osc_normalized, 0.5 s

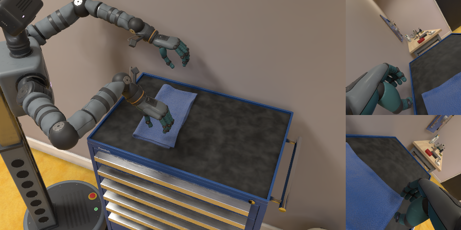R 445 -342 82, 2 -2 -100, 87 -49 3, 40, tips 15 19 124, 21 74 125, 4 75 125, -13 75 122, -27 77 109. L 614 -111 151, 33 -29 -90, -68 59 -44, 41, tips 15 -19 124, 21 -75 125, 4 -75 125, -12 -75 121, -28 -77 109. Camera 166 -1200 964, 27 68 -68, 93 -36 0

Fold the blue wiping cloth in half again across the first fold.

[-0.025, 0.028, 0.031, 0.007, 0.018, 0.543, 0.16, 0.000, 0.000, 0.000, 0.000, 0.000, 0.000, 0.000, 0.000, 0.000, 0.000, 0.000, 0.000, 0.000, 0.000, 0.000, -0.093, 0.080, 0.228, 0.072, 0.086, -0.006, 0.15, 0.000, 0.000, 0.000, 0.000, 0.000, 0.000, 0.000, 0.000, 0.000, 0.000, 0.000, 0.000, 0.000, 0.000, 0.000]
